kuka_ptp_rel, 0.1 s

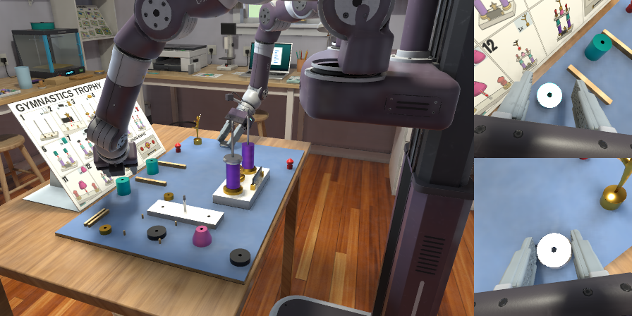R joints 36 86 7 76 72 48 15, 461 -289 30, 34 62 -71, 88 -48 0, 47. L joints 8 74 25 55 88 39 38, 602 119 78, 40 -58 -71, -83 -56 0, 54. Torso joints 805. Base. Camera 41 790 471, 30 -86 -40, -94 -33 0

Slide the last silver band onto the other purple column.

R: PTP_REL {A1 0.00, A2 -1.24, A3 0.37, A4 1.19, A5 0.29, A6 -0.10, A7 -0.42}
R: GRIP(36.9)
